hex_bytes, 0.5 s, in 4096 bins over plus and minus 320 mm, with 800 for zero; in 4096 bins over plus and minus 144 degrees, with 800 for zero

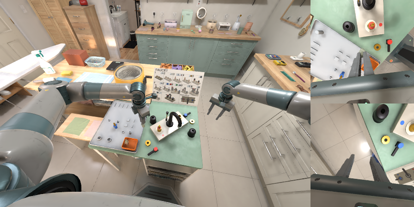R 417 659 472, 0 100 0, -73 0 69, 54. L -82 611 393, 0 100 1, 54 1 -84, 8. Base. Head 10 48. Camera 777, 0 75 67, 100 0 0

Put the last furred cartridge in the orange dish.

8028027FF8008008009475F38BB820800800800FFC800800800800800
